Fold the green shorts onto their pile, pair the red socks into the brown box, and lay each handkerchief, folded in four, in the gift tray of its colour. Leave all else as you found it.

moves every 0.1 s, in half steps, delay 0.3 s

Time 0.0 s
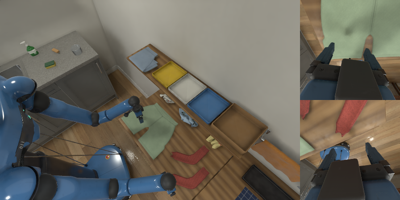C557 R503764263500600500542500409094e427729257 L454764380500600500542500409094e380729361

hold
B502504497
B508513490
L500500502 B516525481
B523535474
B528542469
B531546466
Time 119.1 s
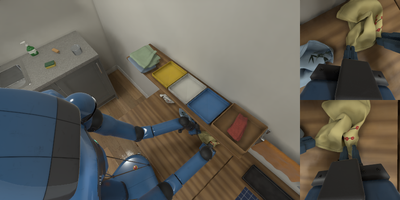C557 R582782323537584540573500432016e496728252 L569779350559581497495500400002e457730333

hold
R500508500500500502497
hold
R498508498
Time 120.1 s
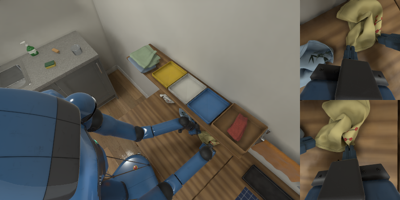C557 R582782324537583541573501432002e496728252 L569779350559581497495500400002e457730333

hold
hold
hold
hold
R498506498
hold
R498508498
hold
hold
hold
hold
hold
hold
hold
hold
hold
hold
hold
R498506498
hold
R498508498
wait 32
R496502497498498500500 L492498497
R493496495498496500500 L483494494
R489486492500492498500 L469490488
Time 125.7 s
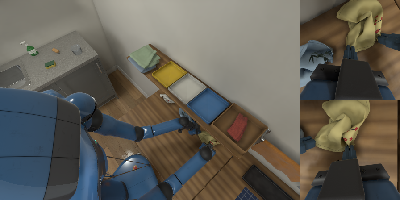C557 R582782324537583541573501432002e496728252 L569779350559581497495500400002e457730333

R487474490503488496500 L458486484
R481466487504486497500 L452480482
R478464485504484499500 L450476481
R476462483502482498500 L452472484
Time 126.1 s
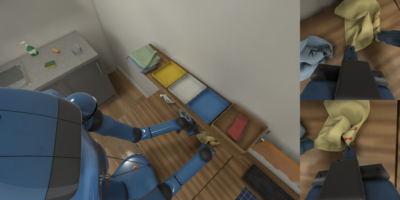C557 R580780322536583542576500435002e495729250 L564778348559581497495500400002e453732332

R472460480500482498500 L454468484498500500500
R469460478500484500500 L454464484
R467462476500484500500 L456462484
R465460475500484500500 L457458486
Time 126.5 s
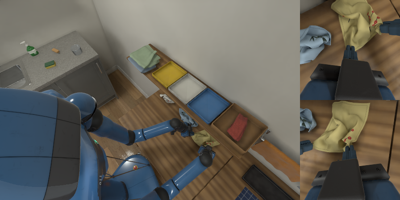C557 R575772319532581548584500445002e491732246 L553772344559581497495500400002e442736329

R463458475500484502500 L459456487
R465458475500482502500 L463454487
R469456478500482500500 L465454489
R472452480500484500500 L467452490
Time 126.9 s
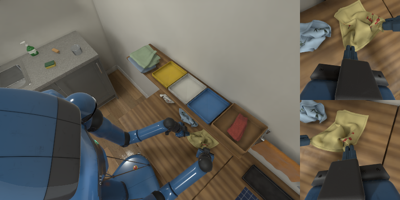C557 R567763313526581552590499456002e487734242 L543763341559581496495499400002e434738327

R472450480502486500500 L467450492500500498500
R474448482502488500500 L469448492
R476448485502488500500 L471448492500500498500
R479446489502488500500 L474448495500500498500
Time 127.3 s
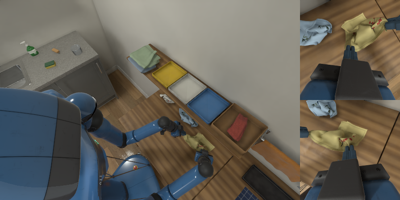C557 R561753308520581555595499467002e485735239 L535752339559581496495499400002e430739326

R483446492502488500500 L478446497500500498500
R487444494504490501500 L484444498499500496500
R490442497506490499500 L488442500499500496500
R492440499508492499500 L492440501499500494500
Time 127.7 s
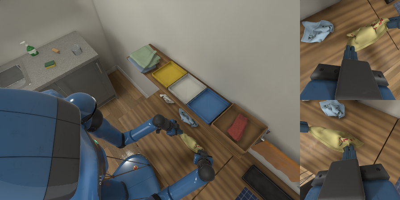C557 R555741305515580558597499476002e486735239 L529741337561579497495500400002e428739326

R494438501510496499500 L494438501499500490500
R498440502510496499500 L496442503501500490500
R498448502508496499500 L496448503501500490500
R498460502506498499500 L497460504499500492500
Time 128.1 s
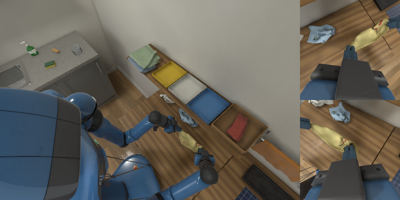C557 R553728304512577563598500482002e490734240 L526728337564576496495499400002e432738327

R498474502504498499500 L500472502
R500486502
R500496500502500500500 L500496500
R500500500
